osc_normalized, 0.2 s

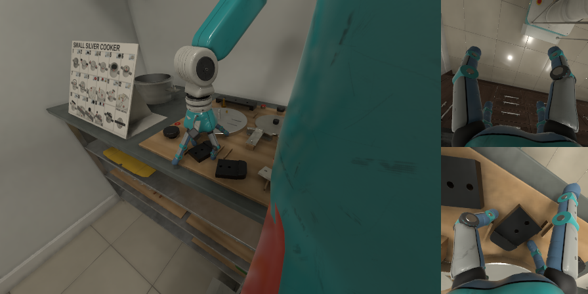R 330 -339 25, 0 0 -100, 96 -28 0, 72, tips 0 -43 123, 90 0 114, 0 42 123, -96 0 108. L 299 298 171, 0 0 -100, -50 -87 0, 126, tips 0 73 123, 73 0 123, 0 -73 123, -73 0 123. Base. Head -60 38. Camera 119 -75 293, 39 -68 -62, -87 -50 0

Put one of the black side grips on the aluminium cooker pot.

[0.003, 0.000, -0.022, 0.000, 0.000, 0.000, -0.14, 0.000, 0.000, 0.000, 0.000, 0.000, 0.000, 0.000, 0.000, 0.000, 0.000, 0.000, 0.000, 0.000, 0.000, 0.000, 0.000, 0.000, 0.000, -1.00, 0.000, 0.000, 0.000, 0.000, 0.000, 0.000, 0.000, 0.000, 0.000, 0.000, 0.000, 0.000, 0.000, 0.000, 0.000, 0.000, 0.000]
